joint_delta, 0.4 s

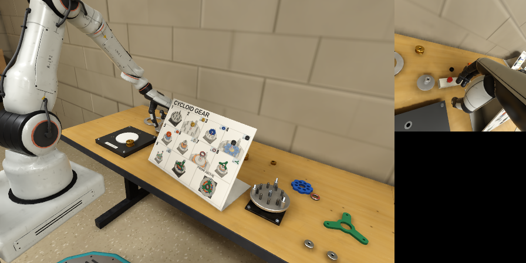R joints -8 20 113 -65 44 85, 643 -13 101, -1 0 -100, 67 -74 -1, 45, tips 21 33 177, 33 100 178, 9 100 178, -14 57 93, -31 56 84. Torso joints 507. Base. Camera -213 -624 565, 81 39 -43, 46 -89 5

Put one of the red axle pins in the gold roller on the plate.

R576545440515437434499t500500500i500500501m500500500r500500500l500499500
